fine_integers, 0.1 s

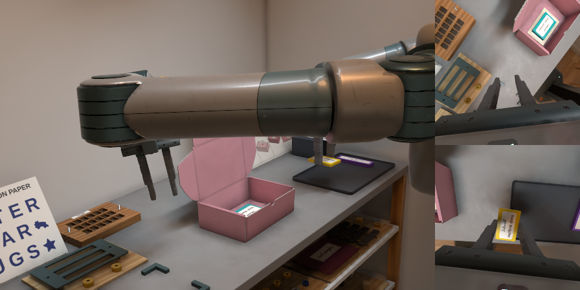R 597 -374 106, -1 0 -100, -3 -100 0, 54. L 649 234 181, 1 -21 -98, -66 -74 15, 40. Base. Camera -240 964 646, 66 -69 -30, -73 -69 -4
59748,-37423,10571,31402,-480,-94,5395,64872,23391,18126,27593,-10318,1214,3963,0,0,0

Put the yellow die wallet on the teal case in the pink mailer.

62700,-31236,12000,31441,69,-20,4791,64874,23416,18173,27590,-10313,1231,3963,8,13,3
